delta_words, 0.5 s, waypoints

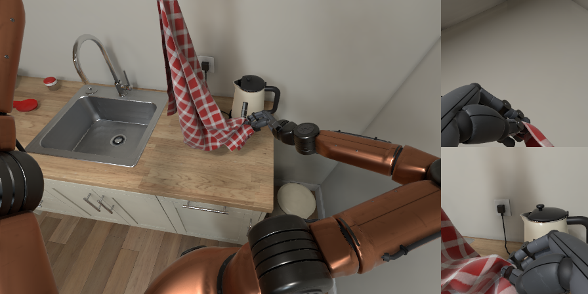R 95 525 512, -83 53 17, 15 -8 99, 0, tips 16 42 101, 17 53 106, 3 44 103, -11 44 102. L -126 48 510, 57 51 64, -21 85 -49, 0, tips 13 -41 104, 19 -45 106, 3 -37 104, -10 -38 103. Head -36 52. Camera 752, 0 79 61, 100 0 0

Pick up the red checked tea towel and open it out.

R right 0 open 54t496464504i500519499m500527502r501525501 L right 0 open 1t507461473i496528485m501509494r500499500
